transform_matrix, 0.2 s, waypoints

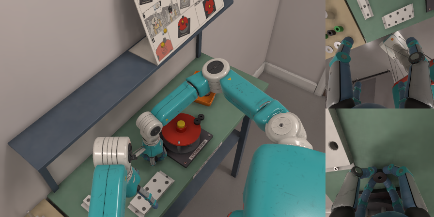R 460 -284 14, -1 1 -100, 22 -98 -1, 21, tips 0 -17 123, 17 0 123, 0 18 123, -18 0 123. L 419 17 322, 0 0 -100, 0 -100 0, 126, tips 0 73 123, 73 0 123, 0 -73 123, -73 0 123. Camera 197 328 1100, 21 -61 -77, -96 -27 -5
right matrix: 0.975 0.220 -0.006 0.460 0.220 -0.975 0.009 -0.284 -0.004 -0.010 -1.000 0.014; gripper: 0.021; thumb: 0.000 -0.017 0.123; index: 0.017 0.000 0.123; middle: 0.000 0.018 0.123; ring: -0.018 0.000 0.123
left matrix: 1.000 0.000 -0.002 0.419 0.000 -1.000 0.000 0.017 -0.002 0.000 -1.000 0.322; gripper: 0.126; thumb: 0.000 0.073 0.123; index: 0.073 0.000 0.123; middle: 0.000 -0.073 0.123; ring: -0.073 0.000 0.123

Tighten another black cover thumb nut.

right matrix: 0.975 0.221 -0.006 0.460 0.221 -0.975 0.009 -0.284 -0.004 -0.010 -1.000 0.018; gripper: 0.006; thumb: 0.000 0.000 0.114; index: -0.004 0.000 0.110; middle: 0.000 -0.006 0.110; ring: 0.004 0.000 0.110
left matrix: 1.000 0.012 -0.002 0.420 0.012 -1.000 0.000 0.016 -0.002 0.000 -1.000 0.322
